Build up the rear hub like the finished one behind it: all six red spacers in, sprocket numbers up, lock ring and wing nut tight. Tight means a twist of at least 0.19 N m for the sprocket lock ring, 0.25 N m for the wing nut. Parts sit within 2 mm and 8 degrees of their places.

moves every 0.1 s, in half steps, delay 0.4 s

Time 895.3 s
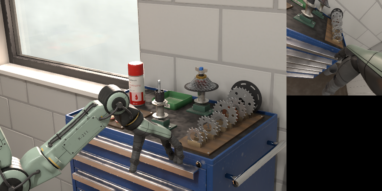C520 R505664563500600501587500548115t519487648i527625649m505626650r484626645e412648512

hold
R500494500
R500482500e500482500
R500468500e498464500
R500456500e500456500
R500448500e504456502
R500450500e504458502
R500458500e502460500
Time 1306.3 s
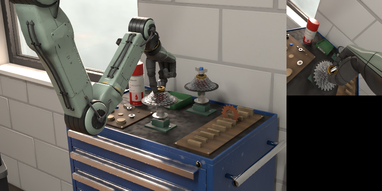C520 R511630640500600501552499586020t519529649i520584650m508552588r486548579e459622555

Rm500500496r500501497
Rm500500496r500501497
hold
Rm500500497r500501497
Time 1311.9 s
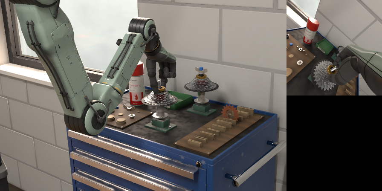C520 R511630640500600501552499586022t518528649i520585650m508553584r486549575e459622555

Rt485511499i514489500
Rt495510499i505490499
Rt503510500i497491499
Rt508510500i494491498
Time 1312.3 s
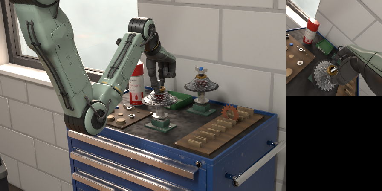C520 R511630641500600501552499586020t502530649i536584650m508553584r486549575e459622555

Rt508506501i495494499
Rt508505501i495495499
Rt509503500i494496498
Rt511503500i493497498
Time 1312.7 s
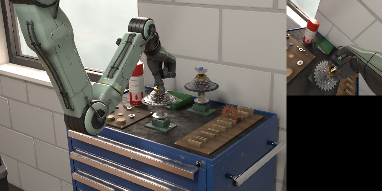C520 R511630641500600501552499586005t498539649i540574650m508553584r486549575e459622555

Rt513503499i492497498
Rt513503499i491498499
Rt514504498i491497498
Rt513506498i492496498
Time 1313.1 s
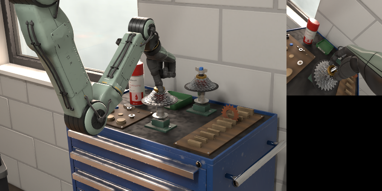C520 R511630641500600501552499586008t501537649i537576650m508553584r486549575e459622555

Rt511507498i494495498
Rt505498500i496503500
Rt502495500i498507501
Rt500494500i499507501
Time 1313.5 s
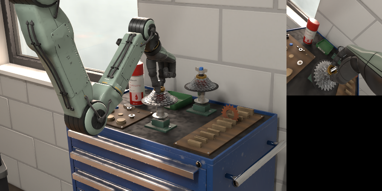C520 R511630640500600501552499586016t513532649i526581650m508553584r486549575e459622555

Rt495496500i504504500
Rt487501500i513499500
Rt481507500i519493500
Rt482511499i517490500
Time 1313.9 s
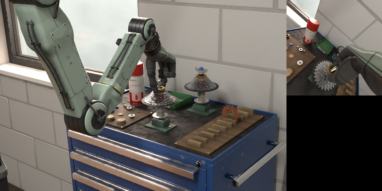C520 R511630641500600501552499586022t519529649i520586650m508553584r486549575e459622555

Rt491510499i509490499
Rt500510500i500491499
Rt507510501i495491499
Rt508509500i494492498
